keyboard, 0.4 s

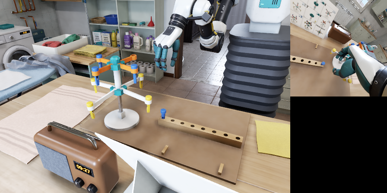R 74 296 761, -3 100 0, -72 -2 -70, 37, tips 15 21 125, 24 73 126, 7 73 125, -10 40 66, -21 39 60. Base. Camera 553, -2 49 87, 100 4 0

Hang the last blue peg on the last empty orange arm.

> a7 f4 s3 x1 B -1 2 -0.6
